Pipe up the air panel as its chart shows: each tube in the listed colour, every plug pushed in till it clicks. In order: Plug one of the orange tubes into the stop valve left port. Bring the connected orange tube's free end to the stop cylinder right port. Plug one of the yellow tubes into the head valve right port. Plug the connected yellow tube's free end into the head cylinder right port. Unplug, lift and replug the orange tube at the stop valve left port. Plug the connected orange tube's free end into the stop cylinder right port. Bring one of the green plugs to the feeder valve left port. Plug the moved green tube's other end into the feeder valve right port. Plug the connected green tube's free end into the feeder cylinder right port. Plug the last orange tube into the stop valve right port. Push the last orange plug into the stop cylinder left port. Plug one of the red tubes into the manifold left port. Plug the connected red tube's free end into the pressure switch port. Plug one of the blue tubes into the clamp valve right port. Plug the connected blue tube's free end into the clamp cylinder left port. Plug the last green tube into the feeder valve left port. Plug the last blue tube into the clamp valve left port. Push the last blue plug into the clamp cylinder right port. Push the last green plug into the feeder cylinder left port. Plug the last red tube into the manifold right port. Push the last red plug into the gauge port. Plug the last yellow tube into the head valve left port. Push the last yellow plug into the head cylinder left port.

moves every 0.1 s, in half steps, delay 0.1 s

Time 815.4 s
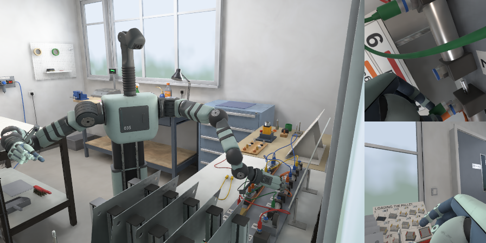C515 R383582438588541477498455411017t512519605i513560605m505537562r492534555e320602532 L604638495571545554437508577003t512473605i514451606m506463561r492466554e540573536

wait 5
L502500504
L500500503
hold
L500500503
hold
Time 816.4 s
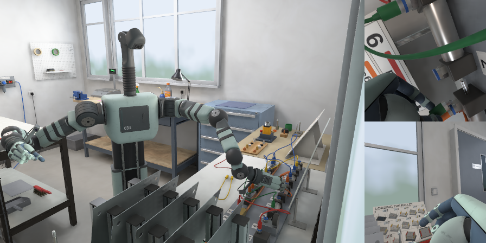C515 R383582438588541477498455411017t512519605i513560605m505537562r492534555e320602532 L604638495571545554437508577003t512473605i514451606m506463561r492466554e540573536

hold
Li500505499
Lt500496499i500503499
Lt500497499i500501499m500500501r500500501
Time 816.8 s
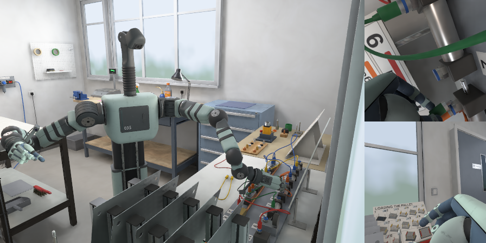C515 R383582438588541477498455411017t512519605i513560605m505537562r492534555e320602532 L604638494571545554437508577003t512473605i513451607m506463561r492466554e540573536

Lt500498499i500500499m500500502
Li500500499r500500501
Lr500500501
Li500501499
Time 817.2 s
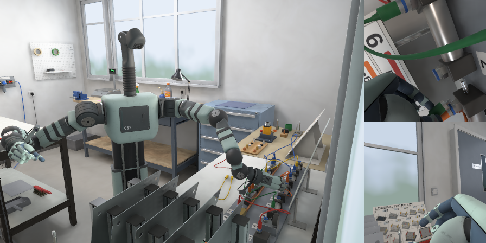C515 R383582438588541477498455411017t512519605i513560605m505537562r492534555e320602532 L604638495571545554437508577004t512472605i513449606m506463563r492466555e540573536

hold
hold
Lt500497499i500502499
hold
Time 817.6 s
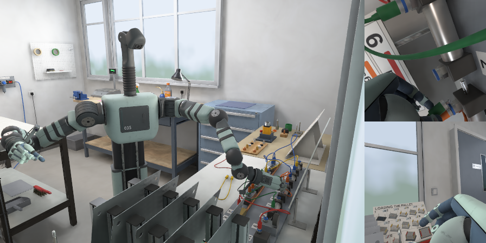C515 R383582438588541477498455411017t512519605i513560605m505537562r492534555e320602532 L604638495571545554437508577004t512472605i513449605m506463563r492466555e540573536

hold
Lt500496499i500503499m500500499r500500499
Lm500500498r500500498
L499500504t500497499m500500497
L501500506r500499498
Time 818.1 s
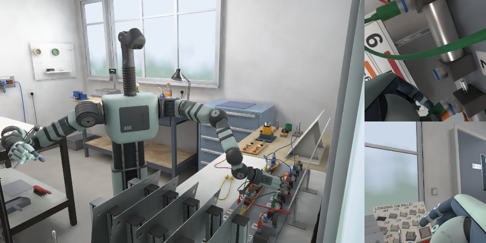C515 R383582438588541477498455411017t512519605i513560605m505537562r492534555e320602532 L604638495571545554437508577003t512472604i513449605m506463562r492466555e540573536

hold
hold
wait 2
L501498506
L501500506
